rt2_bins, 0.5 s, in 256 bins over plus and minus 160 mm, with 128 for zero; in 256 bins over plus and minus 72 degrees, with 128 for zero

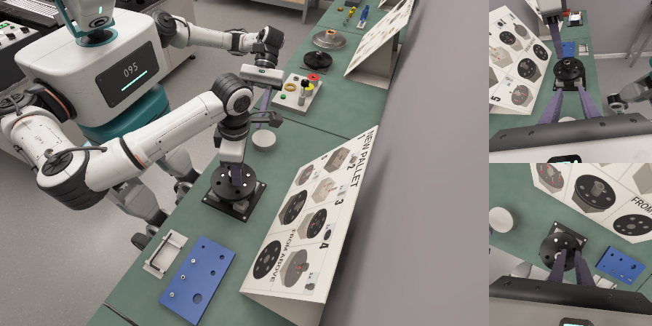R 508 -73 137, 1 0 -100, 34 -94 0, 22. L 452 110 147, 12 -78 -61, -99 -15 0, 40. Base. Camera 710 -409 695, -29 54 -79, 89 46 -1

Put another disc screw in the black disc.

0 120 37 114 127 129 110 206 128 128 128 128 128 128 176 128 128 128
